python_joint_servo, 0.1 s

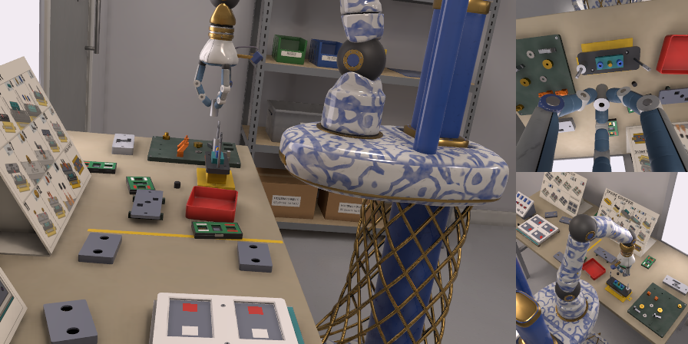R joints 41 10 26 129 -6 42 -60, 374 -99 181, -1 0 -100, 66 75 0, 15, tips 0 -16 146, 13 7 146, -14 8 146. Torso joints 576. Base. Camera 570 1261 426, -22 -93 -29, -97 20 12
arm.servo_j([0.723, 0.179, 0.446, 2.255, -0.111, 0.738, -1.052])
arm.gripper.move(0.015)
arm.move_thumb(0.000, -0.016, 0.146)
arm.move_index(0.013, 0.007, 0.146)
arm.move_middle(-0.014, 0.008, 0.146)
torso.move(0.576)
base.move(0.000, 0.000, 0.000)

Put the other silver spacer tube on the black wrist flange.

arm.servo_j([0.630, 0.151, 0.492, 2.314, -0.092, 0.708, -0.926])
arm.gripper.move(0.000)
arm.move_thumb(0.000, -0.010, 0.143)
arm.move_index(0.005, 0.003, 0.142)
arm.move_middle(-0.006, 0.004, 0.143)
